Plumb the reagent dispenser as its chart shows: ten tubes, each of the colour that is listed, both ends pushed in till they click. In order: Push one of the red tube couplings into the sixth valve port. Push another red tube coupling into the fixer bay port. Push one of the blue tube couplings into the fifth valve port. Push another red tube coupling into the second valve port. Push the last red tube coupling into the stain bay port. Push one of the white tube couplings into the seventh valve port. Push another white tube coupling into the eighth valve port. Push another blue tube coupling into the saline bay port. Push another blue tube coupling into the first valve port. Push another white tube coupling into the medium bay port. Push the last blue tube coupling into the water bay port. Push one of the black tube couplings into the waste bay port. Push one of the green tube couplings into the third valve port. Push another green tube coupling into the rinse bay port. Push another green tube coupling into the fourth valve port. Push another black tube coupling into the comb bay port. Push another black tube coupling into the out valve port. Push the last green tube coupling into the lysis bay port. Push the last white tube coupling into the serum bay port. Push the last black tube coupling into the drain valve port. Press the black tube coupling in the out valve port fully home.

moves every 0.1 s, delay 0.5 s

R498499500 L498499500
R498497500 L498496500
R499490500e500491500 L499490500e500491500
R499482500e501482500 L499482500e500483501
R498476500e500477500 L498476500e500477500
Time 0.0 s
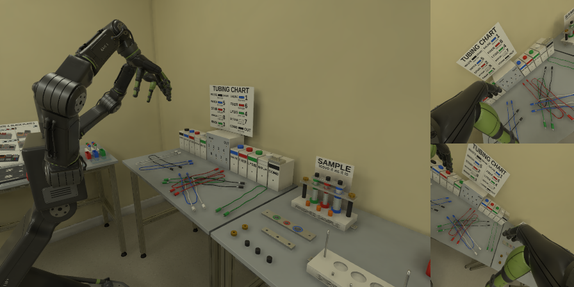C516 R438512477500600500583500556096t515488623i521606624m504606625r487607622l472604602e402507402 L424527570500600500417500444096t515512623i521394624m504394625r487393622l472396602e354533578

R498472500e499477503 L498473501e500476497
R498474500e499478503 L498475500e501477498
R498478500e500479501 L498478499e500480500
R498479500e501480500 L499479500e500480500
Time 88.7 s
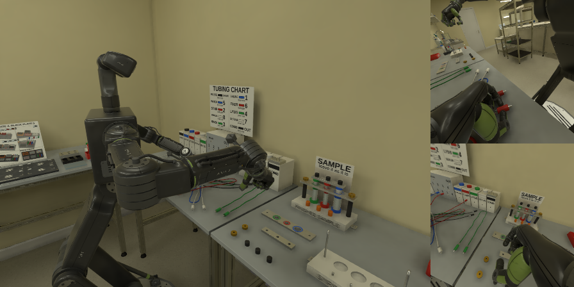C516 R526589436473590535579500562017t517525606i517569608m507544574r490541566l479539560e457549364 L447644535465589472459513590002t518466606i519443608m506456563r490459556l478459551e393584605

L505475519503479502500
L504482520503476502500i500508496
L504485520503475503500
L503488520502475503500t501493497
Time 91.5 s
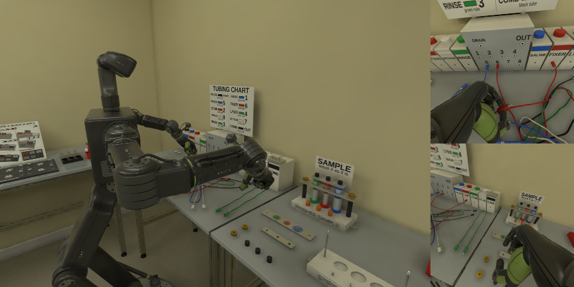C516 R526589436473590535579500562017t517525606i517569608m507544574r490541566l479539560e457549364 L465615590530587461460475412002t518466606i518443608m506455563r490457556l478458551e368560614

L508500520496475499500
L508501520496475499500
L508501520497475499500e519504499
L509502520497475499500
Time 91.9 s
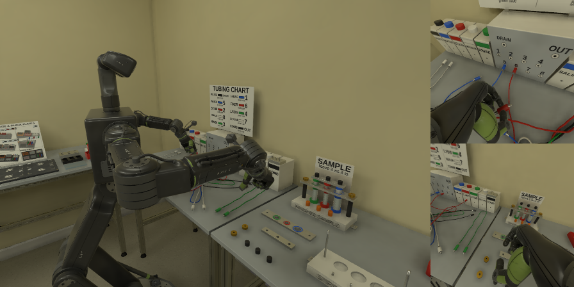C516 R526589436473590535579500562017t517525606i517569608m507544574r490541566l479539560e457549364 L468615598542585470496468405002t518466606i518443608m506455563r490457556l478458551e374562614

L510503521497476499500
L512505523497479499500
L515507525498484498500
L515508521499491499500
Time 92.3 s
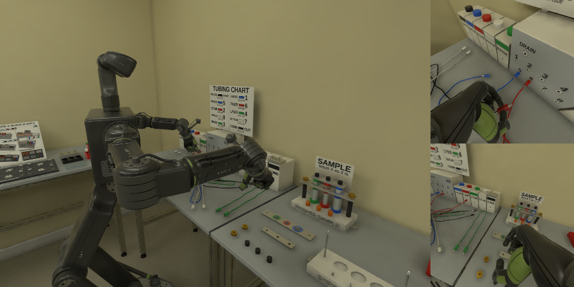C516 R526589436473590535579500562017t517525606i517569608m507544574r490541566l479539560e457549364 L473615608552583483530463412002t518466606i518443608m506455563r490457556l478458551e382565613

L511507514t500491496i502509495
L506503507t500492496
L501500502i502508495
hold
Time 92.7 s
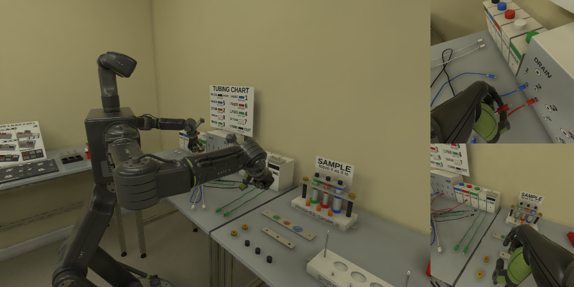C516 R526589436473590535579500562017t517525606i517569608m507544574r490541566l479539560e457549364 L479618618557582496555458428002t518466606i518443608m506455563r490457556l478458551e390568612

hold
L503500504500501500500
L508501507499502501500
L511501509498502502500
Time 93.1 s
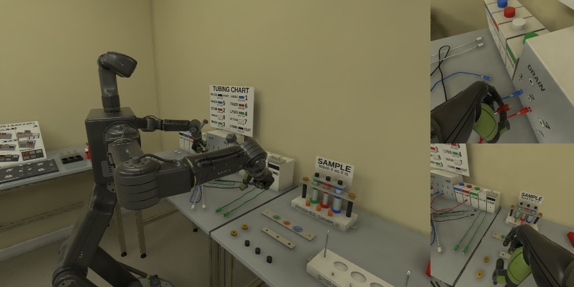C516 R526589436473590535579500562017t517525606i517569608m507544574r490541566l479539560e457549363 L482620622557582497557458429002t518466606i519443608m506455563r490457556l478458551e394569611

L510501509498502502500
L510501509
L508501509499501501500
L505500505499501501500
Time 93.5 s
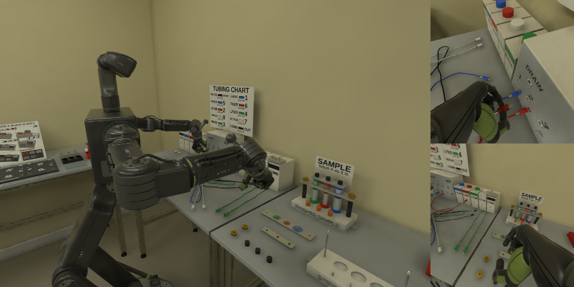C516 R526589436473590535579500562017t517525606i517569608m507544574r490541566l479539560e457549363 L484621623557582496556458428002t518466606i520443608m506455563r490457556l478458551e395570611

hold
hold
hold
L500499502
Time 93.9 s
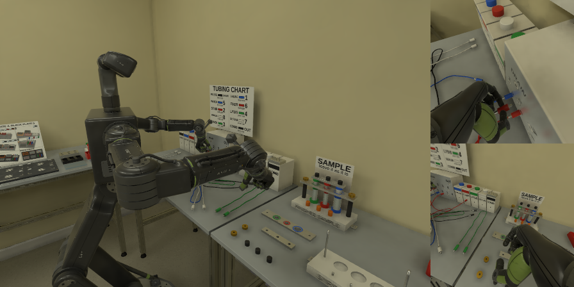C516 R526589436473590535579500562017t517525606i517569608m507544574r490541566l479539560e457549363 L489622627554584493555458428002t518466606i520443608m506455563r490457556l478458551e401570609

L502500504501501499500
L504500504
L504500503
L503499503500500500500
L502498502i501509495
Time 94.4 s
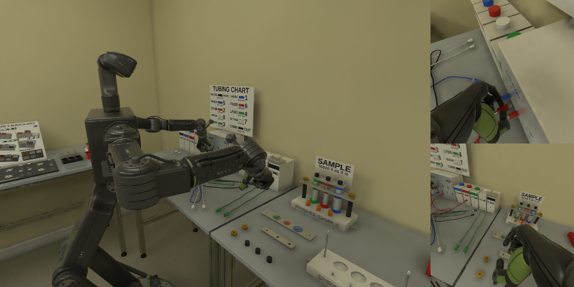C516 R526589436473590535579500562017t517525606i517569608m507544574r490541566l479539560e457549363 L490622628554584492555458428002t518466606i520443608m506455563r490457556l478458551e401570609

L502498502t501490496i501510494
L502497502t501489495i501512493
L502496502t502487494i502513492
L502496502t503485492i503514491
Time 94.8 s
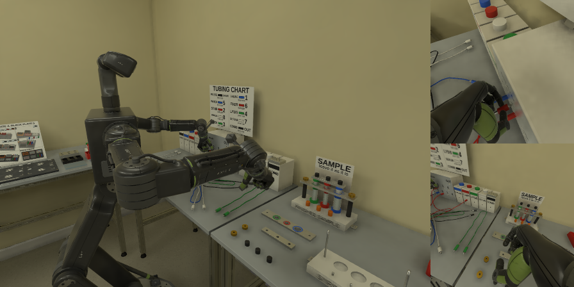C516 R526589436473590535579500562017t517525606i517569608m507544574r490541566l479539560e457549363 L491622629554584492554458427002t518466606i520443608m506455563r490457556l478458551e403570608

L502496502t503484491i504516489
L502496502
hold
hold
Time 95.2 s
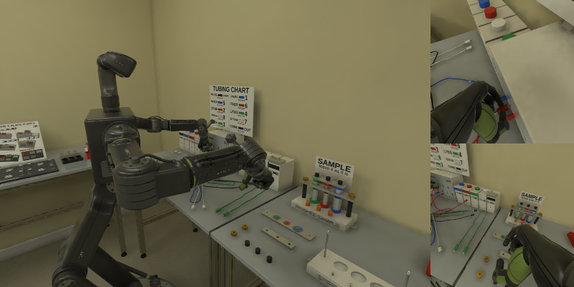C516 R526589436473590535579500562017t517525606i517569608m507544574r490541566l479539560e457549364 L492621630554584492555458427002t517466606i518443608m506455563r490457556l478458551e404570608

L502497503
L503496503
L504495504t503484491
L505495505
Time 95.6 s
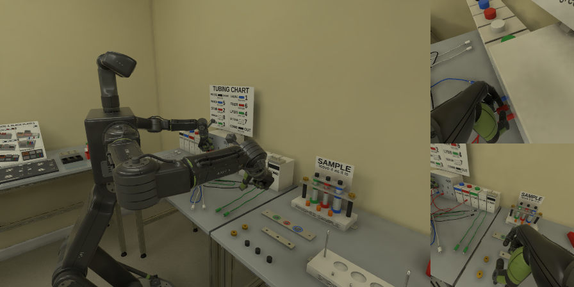C516 R526589436473590535579500562017t517525606i517569608m507544574r490541566l479539560e457549364 L492621630554584492555458427002t517465606i518443608m506455563r490457556l478458551e404570608

L505497505
L504498504i504517489e504496500
hold
hold
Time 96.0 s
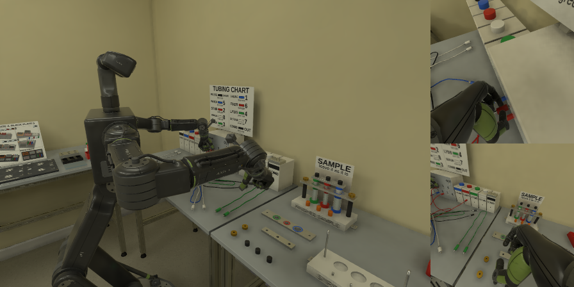C516 R526589436473590535579500562017t517525606i517569608m507544574r490541566l479539560e457549364 L492621630554584492555458427002t517465606i518443608m506455563r490457556l478458551e405570608

hold
hold
L501497502
L499497501
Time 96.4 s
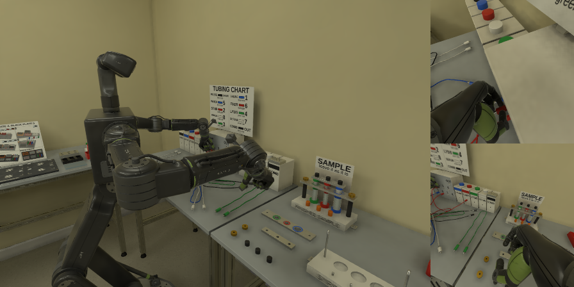C516 R526589436473590535579500562017t517525606i517569608m507544574r490541566l479539560e457549364 L493621631554584492555458427002t517465606i518443609m506455563r490457556l478458551e406569608

L497497500
L496498498
hold
hold
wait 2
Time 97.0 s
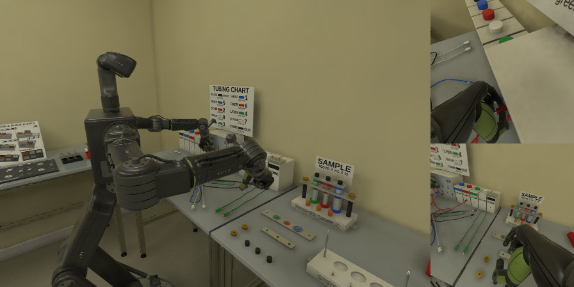C516 R526589436473590535579500562017t517525606i517569608m507544574r490541566l479539560e457549364 L493621631554584492554458427002t517465606i518443609m506455563r490457556l478458551e405569608

L499498500t502487493i503513491
L500498501t501496498i501505498
Lt500501500i500499500
Lt500504501i500497500
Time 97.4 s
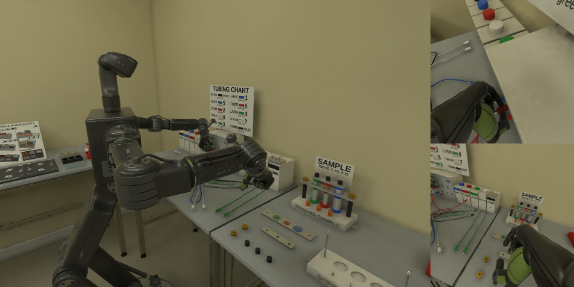C516 R526589436473590535579500562017t517525606i517569608m507544574r490541566l479539560e457549363 L493621631554584492554458427002t518465606i518443609m506455563r490457556l478458551e404569608

Lt500506501i499495499
L498498501t499511500i498487499m500501505r500502504l501502503
L493492500t500506499i499490499m500502507r500501504l500501503
L487484497500501500500t499503499m500502507r500502507l501502505
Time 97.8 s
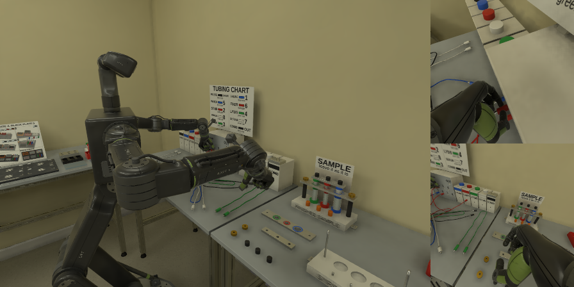C516 R526589436473590535579500562017t517525606i517569608m507544574r490541566l479539560e457549363 L493621631554584492554458427003t518466607i518442609m506455563r490457556l478458551e404569608

L479478490500505500500m500500506r500500504l500501503
L474476483501509501500i500501500m500500505r500500503
L476482477502516501500r500500502l500500502
L481491473503522501500r500500502
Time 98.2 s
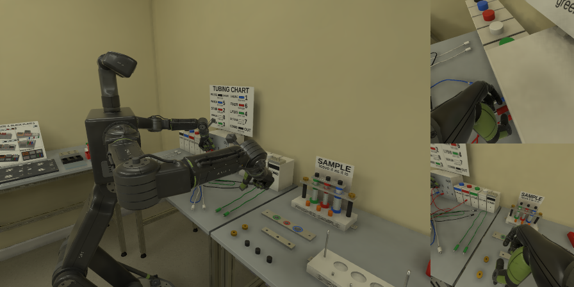C516 R526589436473590535579500562017t517525606i517569608m507544574r490541566l479539560e457549363 L492619631554584492554458427017t517476607i517431608m506456567r490458559l478459553e404568609

L484497472503525501500r500500502
L486499471503525501500l501500501
L487500471504525501500r500501501e480493503
L487501472504525500500r500501501l500500501
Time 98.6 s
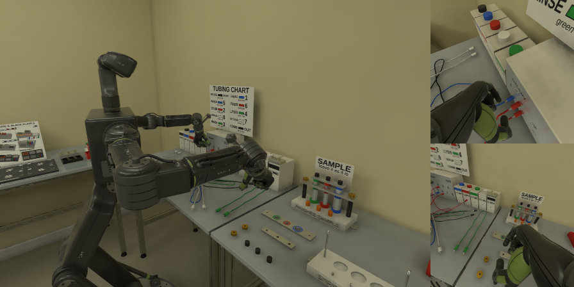C516 R526589436473590535579500562017t517525606i517569608m507544574r490541566l479539560e457549363 L483611624552584487544460420017t517476606i517431608m506457574r490459563l478460557e393565612

L487501473503525499500
L487502473503525499500
L489503473503525499500
L490504473503525499500
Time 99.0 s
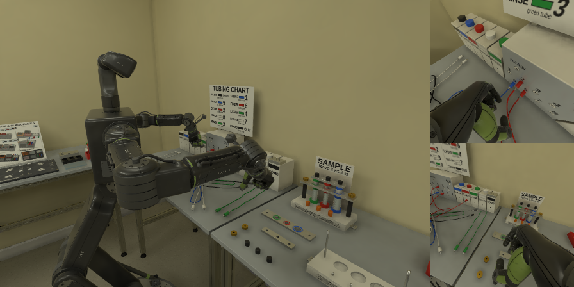C516 R526589436473590535579500562017t517525606i517569608m507544574r490541566l479539560e457549364 L476610611543586474512466407017t517476606i517431608m506457574r490459565l479460559e383563614

L491504473503525498500
L491504474503525498500
L490505473503525498500
L490504472502525497500
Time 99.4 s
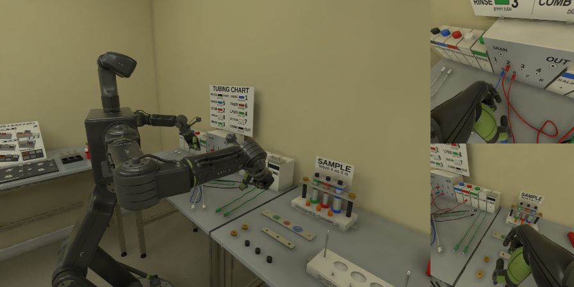C516 R526589436473590535579500562017t517525606i517569608m507544574r490541566l479539560e457549364 L471611599533587464476471407017t517476606i517431608m506457574r490460566l478460559e375561614

L491505472502525497500
L491505472502524497500
L491505472501524496500
L491505473501525496500
